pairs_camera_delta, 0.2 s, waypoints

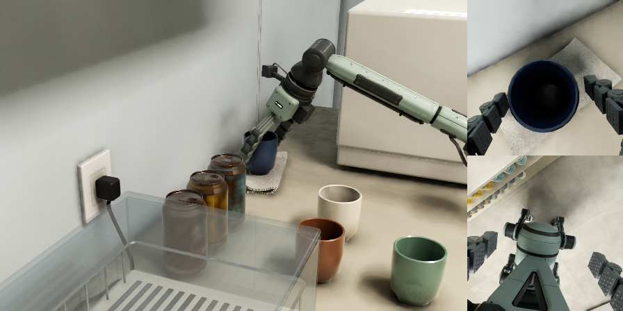R 704 -120 1045, -1 93 37, 92 -13 37, 116. L 54 -13 1202, -41 69 59, 60 -28 75, 100. Camera 491, 1 -93 -37

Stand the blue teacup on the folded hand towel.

R: position x=+0 y=+0 z=+0 | L: position x=+7 y=-26 z=-15 rotation rx=+0.0 ry=+0.1 rz=+0.0
